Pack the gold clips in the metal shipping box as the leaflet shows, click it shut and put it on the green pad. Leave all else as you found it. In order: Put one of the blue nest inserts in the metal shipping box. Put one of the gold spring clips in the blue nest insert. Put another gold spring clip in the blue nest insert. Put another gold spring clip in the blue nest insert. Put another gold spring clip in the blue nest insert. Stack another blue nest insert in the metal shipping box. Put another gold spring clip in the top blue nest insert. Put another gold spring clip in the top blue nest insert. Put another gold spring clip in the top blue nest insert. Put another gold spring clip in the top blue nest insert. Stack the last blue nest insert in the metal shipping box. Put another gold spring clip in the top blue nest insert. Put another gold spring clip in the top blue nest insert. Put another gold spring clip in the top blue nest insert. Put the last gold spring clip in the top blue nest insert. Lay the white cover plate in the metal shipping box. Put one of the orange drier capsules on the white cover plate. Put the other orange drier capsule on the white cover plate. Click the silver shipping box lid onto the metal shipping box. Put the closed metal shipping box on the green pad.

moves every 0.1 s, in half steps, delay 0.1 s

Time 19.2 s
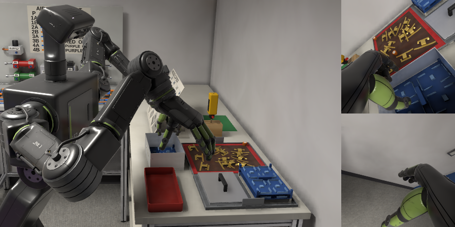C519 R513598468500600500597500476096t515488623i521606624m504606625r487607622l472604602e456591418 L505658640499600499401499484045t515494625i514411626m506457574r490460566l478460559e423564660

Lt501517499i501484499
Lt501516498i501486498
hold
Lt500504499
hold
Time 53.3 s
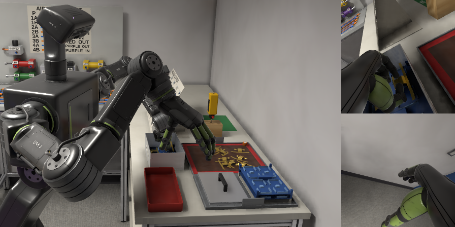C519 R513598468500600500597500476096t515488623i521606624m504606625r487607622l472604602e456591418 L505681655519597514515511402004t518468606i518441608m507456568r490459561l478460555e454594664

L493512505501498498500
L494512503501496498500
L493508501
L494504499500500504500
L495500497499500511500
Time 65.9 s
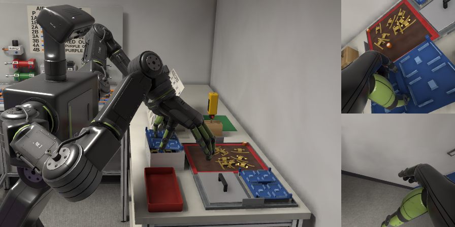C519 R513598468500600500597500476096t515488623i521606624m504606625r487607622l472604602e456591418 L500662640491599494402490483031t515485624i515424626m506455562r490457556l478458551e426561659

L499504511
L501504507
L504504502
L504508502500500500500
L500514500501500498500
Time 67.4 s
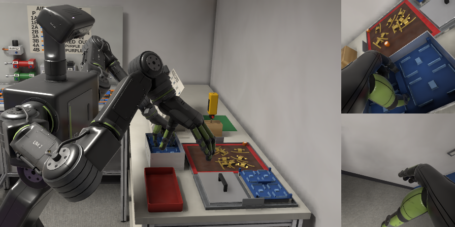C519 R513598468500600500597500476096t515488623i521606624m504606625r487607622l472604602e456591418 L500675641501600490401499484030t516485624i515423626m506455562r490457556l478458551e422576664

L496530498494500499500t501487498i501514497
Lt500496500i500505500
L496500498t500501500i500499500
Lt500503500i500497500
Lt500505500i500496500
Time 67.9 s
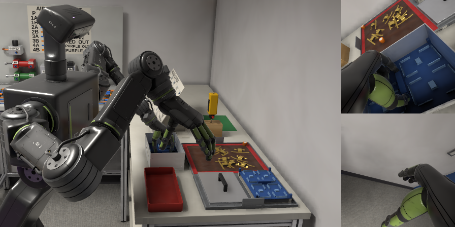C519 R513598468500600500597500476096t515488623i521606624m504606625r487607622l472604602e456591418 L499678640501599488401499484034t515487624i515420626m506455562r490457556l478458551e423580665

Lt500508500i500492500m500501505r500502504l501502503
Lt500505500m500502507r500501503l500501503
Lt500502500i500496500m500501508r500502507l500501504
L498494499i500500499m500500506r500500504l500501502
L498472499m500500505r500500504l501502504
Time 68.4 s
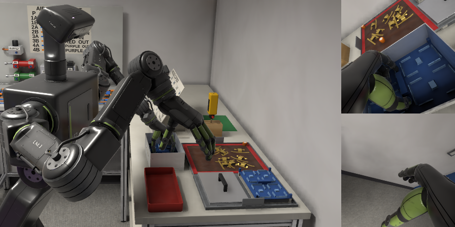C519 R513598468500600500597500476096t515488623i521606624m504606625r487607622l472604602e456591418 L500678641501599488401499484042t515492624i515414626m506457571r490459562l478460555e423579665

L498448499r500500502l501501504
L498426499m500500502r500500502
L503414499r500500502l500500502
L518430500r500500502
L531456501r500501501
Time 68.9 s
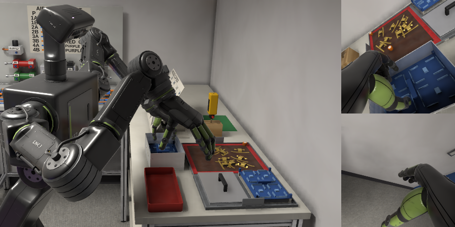C519 R513598468500600500597500476096t515488623i521606624m504606625r487607622l472604602e456591418 L501660641501599489401499484042t515492624i515415625m506457574r490459565l479461559e423561659

L524478501r500501501
hold
hold
hold
hold
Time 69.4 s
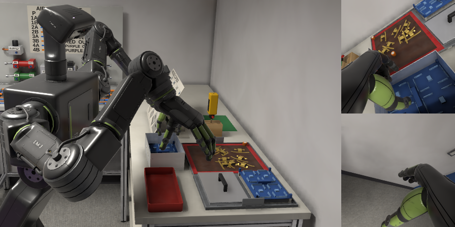C519 R513598468500600500597500476096t515488623i521606624m504606625r487607622l472604602e456591418 L505658641501599488401499484042t515492624i515415625m506457574r490460566l479461559e426559658

hold
Li500499501
Lt500504501i500494501
Lt500512500i500487500
Lt500517499i500484499
Lt500516498i500486498
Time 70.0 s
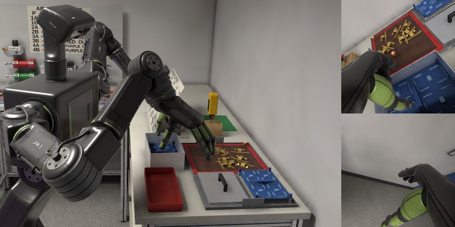C519 R513598468500600500597500476096t515488623i521606624m504606625r487607622l472604602e456591418 L505658641501599488401499484063t515506624i515399625m506457574r490460566l479461559e426559658

hold
hold
hold
hold
L528502494497478510500t500493502i500502501
L563508488495456518500t500486503i500509502m500500499r500500499l500500499
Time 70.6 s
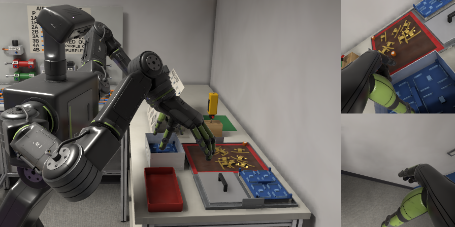C519 R513598468500600500597500476096t515488623i521606624m504606625r487607622l472604602e456591418 L505658641501599488402498481071t515512623i515396624m506457574r490460566l479461559e429559658

L587516481493440521500t500491501i500505501m500500501r499500500l501500500
L597516479496430520500t500490500i500509500r499500500
L593514479501430519500t500493497i500510495m500500501r500500501l500500501
L583512480504436514500t500492497i500508498
L577514482507436508500t500499500i500502499
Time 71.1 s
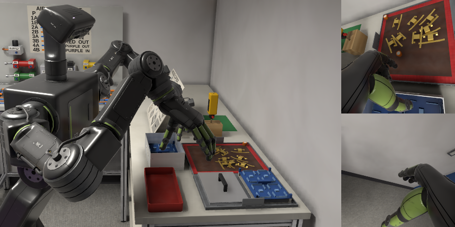C519 R513598468500600500597500476096t515488623i521606624m504606625r487607622l472604602e456591418 L529662636491598482431480430047t515496624i515411624m506457575r490460566l479461560e455591664

L580514481512434507500t500497497i500504492e609666444
L586514478516432504500t501492489i501512484e623632413
L596512472522430501500t500489484e630596388
L596514472526430498500t501490486i502510492
L584520474527440496500t501491492i502510498
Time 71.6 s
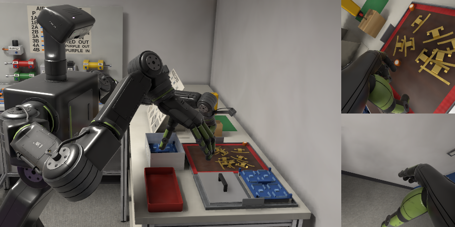C519 R513598468500600500597500476096t515488623i521606624m504606625r487607622l472604602e456590418 L553667631496599489488489401030t516485611i516423608m506457575r490460567l478461560e486623640

L565530480525452495500t501491498i501505500
L537536490517472493500t500496500i500505500
L513540498509490496500t500499500i500502500
L501536503
L499526502t500498500
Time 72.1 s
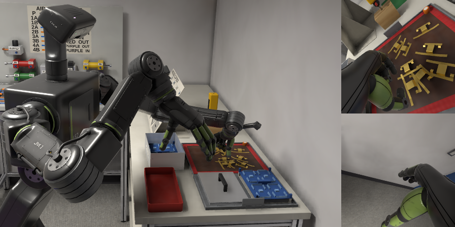C519 R513598468500600500597500476096t515488623i521606624m504606625r487607622l472604602e456590418 L566678628499600503518503402018t517477607i517432608m506457575r490460567l478461560e497627623

L500512500t500498499i501504499m500500499r500500499l501500499
Lt500493498i501508497m500500497r500500497l501500497
Lt500498499i500502499m500500499r500500499l501500500
Lt500499501i499497501m500500501r500500501l500500501
hold
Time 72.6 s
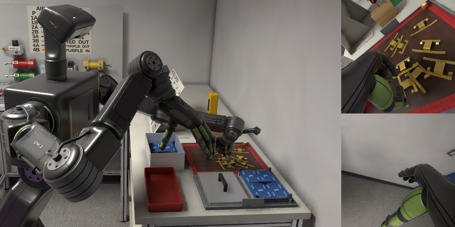C519 R513598468500600500597500476096t515488623i521606624m504606625r487607622l472604602e456590418 L566680628499600503518503402011t517473606i518435607m506457573r490460565l479461559e497628623

Lt500501501
hold
L497496501
hold
hold
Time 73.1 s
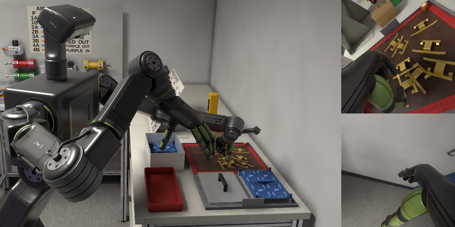C519 R513598468500600500597500476096t515488623i521606624m504606625r487607622l472604602e456590418 L566680629499600503518503402014t517473607i517433608m506457574r490460566l479461560e497628623

hold
L496516498
L496532498501500498500
L496534498
L496524498
L498512499
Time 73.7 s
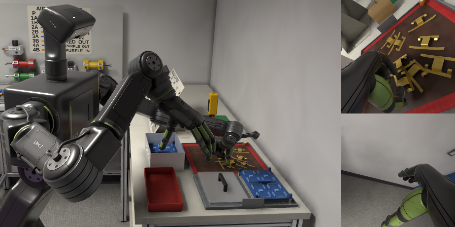C519 R513598468500600500597500476096t515488623i521606624m504606625r487607622l472604602e456590418 L566687628500600504518504402014t517473607i517433608m506457574r490460566l479461560e496631621

L498502499
hold
hold
hold
L496498498500502500500t501495500i501505500
hold
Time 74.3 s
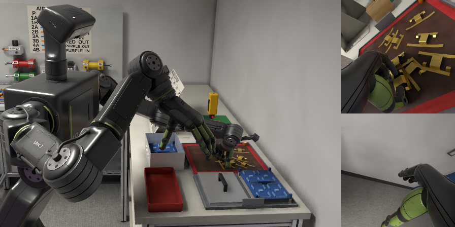C519 R513598468500600500597500476096t515488623i521606624m504606625r487607622l472604602e456590418 L566688628500600504518504402014t517473607i517433608m506457574r490460566l479461560e496631621

Li501505500
L497498501i500505500
Lt500499500i500505500
Li501505500
Lt500501499i500501499m500500499r500500499l500500499
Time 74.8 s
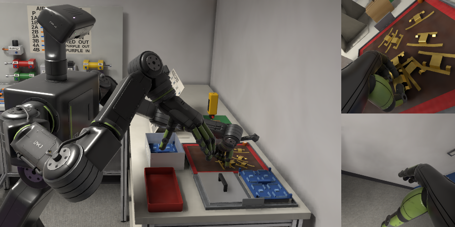C519 R513598468500600500597500476096t515488623i521606624m504606625r487607622l472604602e456590418 L566688628500600504517504402006t518469607i518440609m506457574r490460566l479461560e496631621

Lt500500498m500500497r500500497l500500498
Lt500496498i500503498l501500497
L498496499t500496499m500500497r500500497
L498494499t500497500m500500497r500500497l501499498
L498492499r500499498l500499498
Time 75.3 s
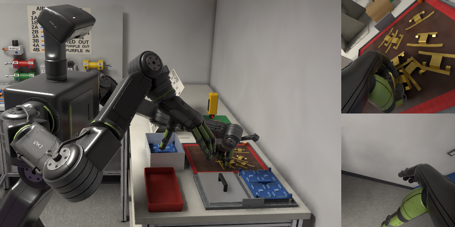C519 R513598468500600500597500476096t515488623i521606624m504606625r487607622l472604602e456590418 L566687628500600504517504401004t518468606i518441607m506456570r490460562l479460556e496631621

L496490498t500499500m500500498r500499498
L497476501
L495462502497502501500
L483448507490516511500
L468444513482534522500e483470554
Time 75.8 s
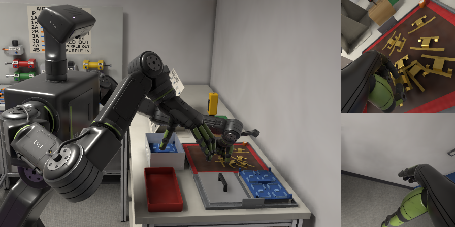C519 R513598468500600500597500476096t515488623i521606624m504606625r487607622l472604602e456590418 L563678629494600499508499400003t518467606i518441607m506457568r490459561l479460555e495628625

L458452516474546527500
L451464519471554530500
L449472519469558529500
L449474519470558527500
L450474517470560523500
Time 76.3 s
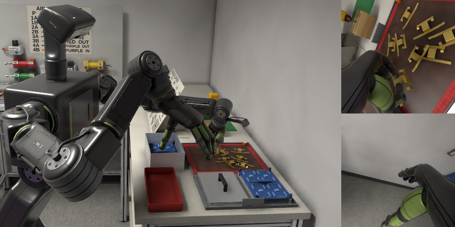C519 R513598468500600500597500476096t515488623i521606624m504606625r487607622l472604602e456590418 L551670633467593484466472410003t518467606i518441607m506457568r490459561l479460555e485621642

L449472516469560520500
L447472515468562517500
L447472515469562515500
L448472513469562511500
L446472512469564508500
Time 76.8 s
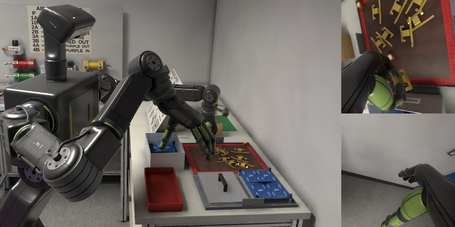C519 R513598468500600500597500476096t515488623i521606624m504606625r487607622l472604602e456591418 L534662638442580487428442461003t518467606i518441607m506457568r490459561l479460555e472613655

L445472514470564505500
L445472514470564502500
L443476513469564499500
L443478513468564497500
L443482513470562493500
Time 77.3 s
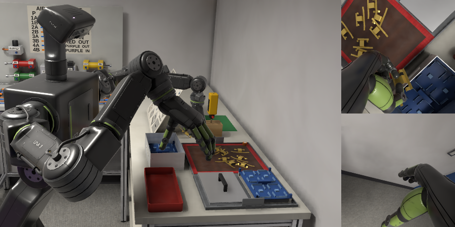C519 R513598468500600500597500476096t515488623i521606624m504606625r487607622l472604602e456591418 L520656642439579502424441526003t518467606i518441607m506457568r490459561l479460555e459598663

L443484513469562490500e455430512
L441490514468562488500e458438507
L440496516470562484500
L440504516469560481500
L440512516468560479500
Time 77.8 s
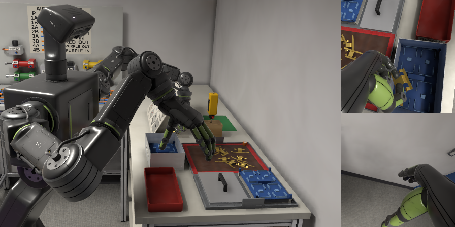C519 R513598468500600500597500476096t515488623i521606624m504606625r487607622l472604602e456591418 L506656646453588509445462575003t518467606i518441607m506457568r490459561l479460555e447581665

L439520517468560474500
L441530518471556473500
L445544518476546476500
L454556519483534482500
L467558516489520490500
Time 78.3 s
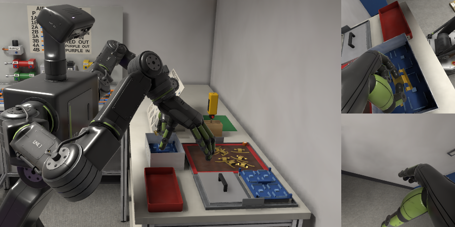C519 R513598468500600500597500476096t515488623i521606624m504606625r487607622l472604602e456591418 L491668651478597503483493598003t518467606i518441607m506457568r490459561l479460555e440579665

L478554511
L488542505
L493528501
L496512498
hold
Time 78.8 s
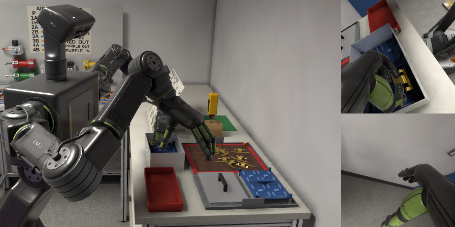C519 R513598468500600500597500476096t515488623i521606624m504606625r487607622l472604602e456591418 L489677653478598502484494599003t518467606i518441607m506457568r490459561l479460555e443582665

hold
hold
hold
hold
hold
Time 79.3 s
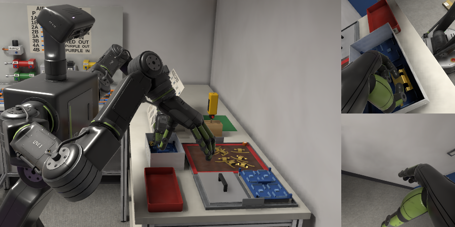C519 R513598468500600500597500476096t515488623i521606624m504606625r487607622l472604602e456591418 L489677653478598503484494599003t518467606i518441607m506457568r490459561l479460555e443582665

L499498497
hold
hold
hold
L500506500500502500500
L502514501
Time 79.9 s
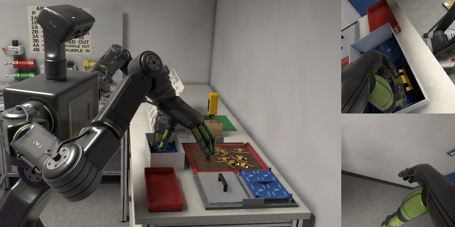C519 R513598468500600500597500476096t515488623i521606624m504606625r487607622l472604602e456591418 L490679653478598503485494599003t518467606i518441607m506457568r490459561l479460555e444583665

L503514499500502500500
L502508501501502498500
L502502501501500494500
L500500500502500488500
L496498498504500480500
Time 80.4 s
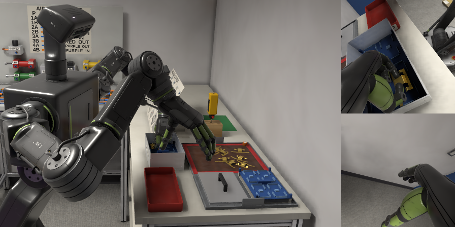C519 R513598468500600500597500476096t515488623i521606624m504606625r487607622l472604602e456591418 L491681653483598504485494599003t518467606i518441608m506457568r490459561l479460555e444584665

L495500497503500477500t500499499i500503499
L494504494500500482500i500501500m500500501r500500501l500500501
L495508493500500491500t500503501i500496500m500500502r500500502l500501502
L495506493t500504500i499493500r500501505l500502503
L495502493t500505500i499493500m500500502
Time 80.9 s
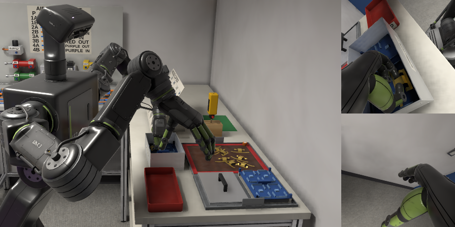C519 R513598468500600500597500476096t515488623i521606624m504606625r487607622l472604602e456591418 L491682652495600505485494599008t518470606i518437608m506457570r490460564l478461558e440581665

L496500495498500499500m500500504r500500502l500500502
Lt500501500i500499500r500500501
L497496501
L496496503
L498496504
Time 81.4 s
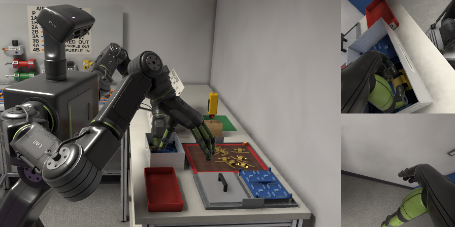C519 R513598468500600500597500476096t515488623i521606624m504606625r487607622l472604602e456591418 L490683652496600504485495599011t518472606i518434608m506457574r490460566l478461559e440581665

hold
hold
hold
L498482499
L499466497
L504444493
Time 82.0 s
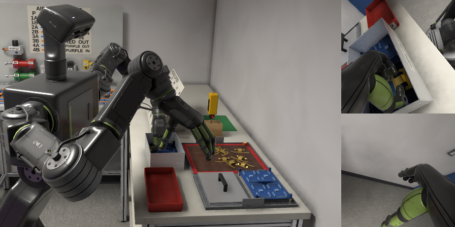C519 R513598468500600500597500476096t515488623i521606624m504606625r487607622l472604602e456591418 L491679652496600504485495599011t518472606i518434608m506457574r490460566l478461559e439579665

L513426489502498501500
L537424486505484503500
L567436481510466503500
L600464478511446501500
L620490478513432498500t500502500i500498500
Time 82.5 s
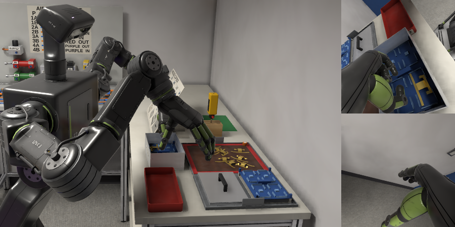C519 R513598468500600500597500476096t515488623i521606624m504606625r487607622l472604602e456591418 L502663649493599509467489594011t518472606i518434608m506457574r490460566l478461559e439575664

L626504480509426491500
L625508482505426487500
L614508481501432485500e554536497
L602506482498438483500
L600508483495440479500
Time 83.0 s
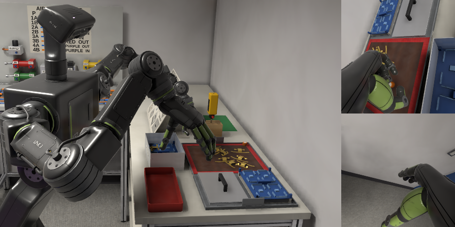C519 R513598468500600500597500476096t515488623i521606624m504606625r487607622l472604602e456591418 L536665644494599509416490553014t518474606i518432608m506457574r490460566l478461559e452585664

L607508486492440476500
L607512486489440474500
L594520489488448476500
L571528490491460479500
L538540493496478486500
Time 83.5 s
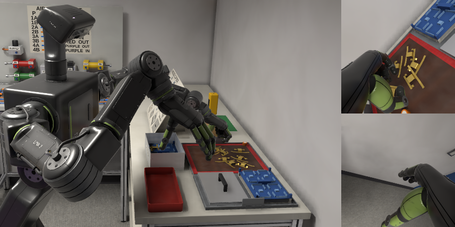C519 R513598468500600500597500476096t515488623i521606624m504606625r487607622l472604602e456591418 L564669641512599500401512503014t518474606i518432608m506457574r490460566l478461559e462611660

L512546495
L499540497501498498500
L498528499
hold
L496502498
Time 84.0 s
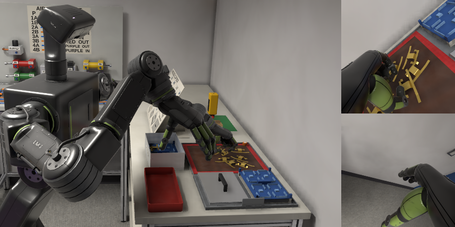C519 R513598468500600500597500476096t515488623i521606624m504606625r487607622l472604602e456591418 L567679640516599500401516496014t518474606i518432608m506457574r490460566l478461559e464617658

hold
hold
hold
L498500499
L500514500
L500530500499502502500
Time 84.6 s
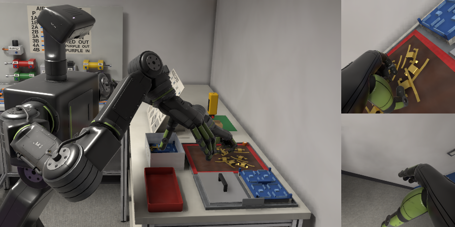C519 R513598468500600500597500476096t515488623i521606624m504606625r487607622l472604602e456591418 L567680640516599500401516497014t518474606i518432608m506457574r490460566l478461559e464618657

L500532500
L500524500
L498510499
hold
hold
